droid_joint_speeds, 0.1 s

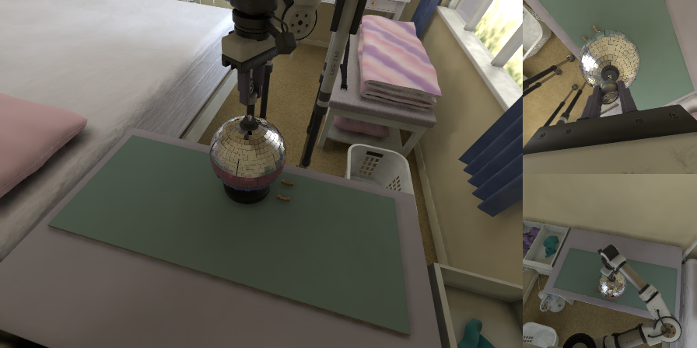R joints 66 107 -71 118 -66 98 -10, 630 -23 321, 0 0 -100, 91 -41 0, 28. Torso joints 641. Base. Camera 1069 97 604, -63 -12 -76, -26 96 7

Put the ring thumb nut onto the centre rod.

[0.00, -0.04, -0.04, 0.06, -0.05, -0.04, 0.03, 1.00, 0.000, 0.000, 0.000, 0.00]
